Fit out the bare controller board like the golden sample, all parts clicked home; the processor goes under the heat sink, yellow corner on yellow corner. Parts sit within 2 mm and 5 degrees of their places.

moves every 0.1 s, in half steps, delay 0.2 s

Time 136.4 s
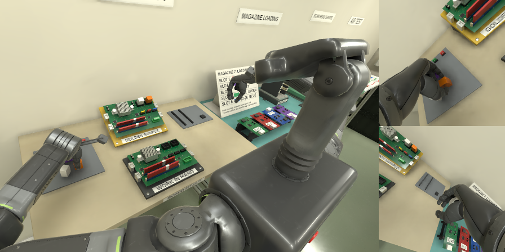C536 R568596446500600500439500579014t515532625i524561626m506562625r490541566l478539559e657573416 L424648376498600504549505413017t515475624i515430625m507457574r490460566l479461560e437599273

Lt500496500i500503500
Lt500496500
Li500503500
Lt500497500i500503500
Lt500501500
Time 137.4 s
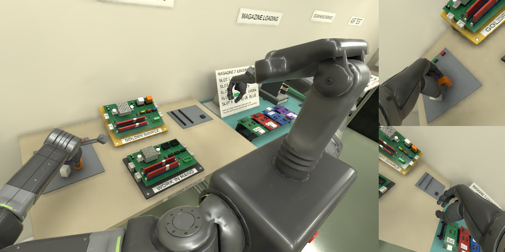C536 R568596445500600500439500579014t515532625i524561626m506562625r490541566l478539559e657573416 L423648376498600504549505413007t515468624i516436625m507456572r490460564l479461558e437599273

Lm500500497r500500497l501500497
Lm500500497
Lm500500497r500500497l500500498
hold
L500494500m500500497r500499497l500500498
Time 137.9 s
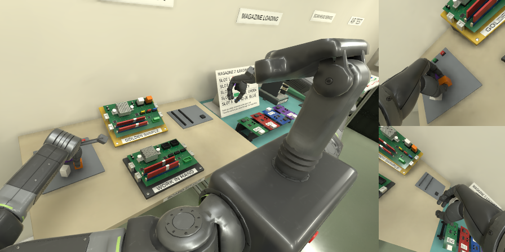C536 R568596445500600500439500579014t515532625i524561626m506562625r490541566l478539559e657573416 L423648376498600504549505413006t515467624i516436625m507456567r490460560l479461554e437599273

L500478500
L501456498m500500497l500499498
L507432501
L518416506500498500500m500499498r499499499
L548412523e493474532
L582424539500496500500e492480555
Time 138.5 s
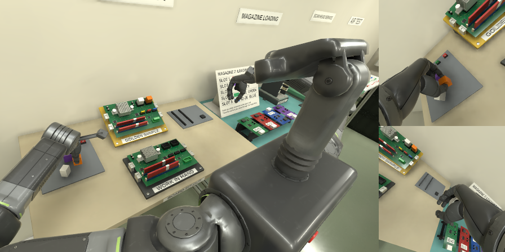C536 R568596445500600500439500579014t515532625i524561626m506562625r490541566l478539559e657573416 L424639376498600504549505413006t515467624i516436625m507456564r491459557l479460552e436595274

L609446552500494500500r500499499l500499499e494486576
L621470559502494501500
L629486563502494501500
L633494564502492501500
L630498561500492500500
